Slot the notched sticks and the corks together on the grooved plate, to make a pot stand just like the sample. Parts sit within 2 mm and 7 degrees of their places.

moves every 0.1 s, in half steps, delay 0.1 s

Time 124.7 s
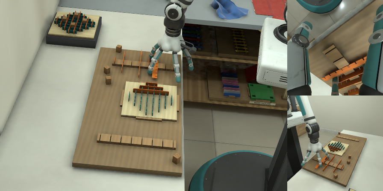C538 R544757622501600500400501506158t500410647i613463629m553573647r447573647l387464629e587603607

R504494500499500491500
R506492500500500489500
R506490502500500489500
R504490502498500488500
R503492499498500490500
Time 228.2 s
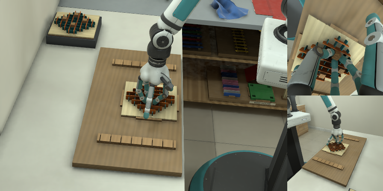C538 R524750558495600494412499547017t500484646i600467639m510514648r490512646l401468639e584603574

Rt500497500m501501499r498503500
hold
hold
Ri505499497m501502500l496498497
Ri509497493m501501500r500501500l492497494
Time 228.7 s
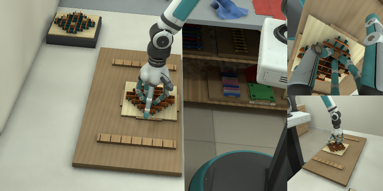C538 R524750558495600494412499547022t500481646i600467640m511515646r488514646l400468639e584603574

Ri509497493l490497492
Ri504499496l491497493
hold
Rt500499500i504499497m501501500r499502500l497499497
R504488502t500495500m503504500r497504500l499500499
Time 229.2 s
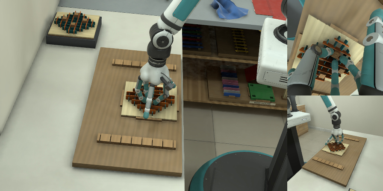C538 R524750558495600494412499547023t500480646i606466635m512516647r488515646l388464630e584603574

R504472502t500492500m505506500r495507500l499500499
R502454501t500490500m506508500r494509500l496499497
R504444502t500489501i504499496m507509501r493510501
R504436502t500489501m507510501r493510501l498499498
R507432503t500489500i504499496m507510500r493510500
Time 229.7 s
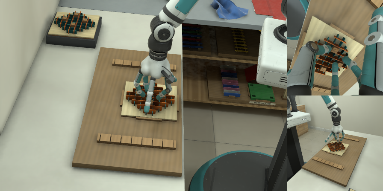C538 R525741558495600494412498547044t500470646i609465633m518524647r482524646l388464630e590598575

R509430504t500489500i502499498m507510500r493510500
R513434505t500488500m507510500r493510500
R515444506t500488500m507510500r493510500
R516454504t500489500i504499496m507510500r493510500
R514462504t500491500m506508500r494508500
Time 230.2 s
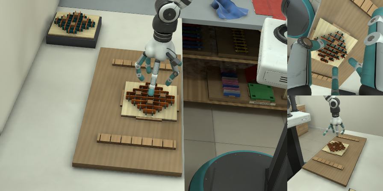C538 R527724559495600494412498547079t500452647i608465633m528538647r472538647l387463629e601590578

R511470505
R509480504
hold
hold
hold
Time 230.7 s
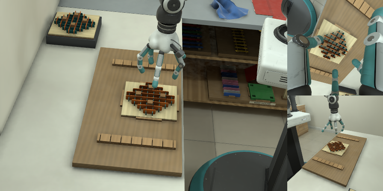C538 R529718559495600494412499547098t500443647i608465633m533546647r467546647l387463629e607587579

hold
hold
hold
hold
hold
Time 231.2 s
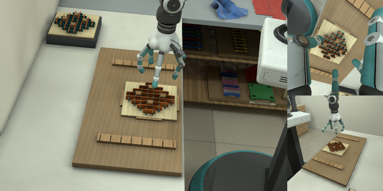C538 R529718559495600494412499547098t500443647i608465633m533546647r466546647l387463629e606587579

hold
hold
hold
hold
hold
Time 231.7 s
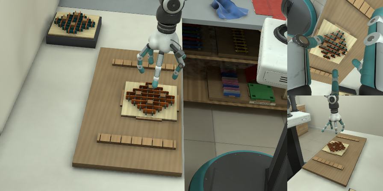C538 R529718559495600494412499547098t500443647i608465633m533546647r466546647l387463629e606587579

done
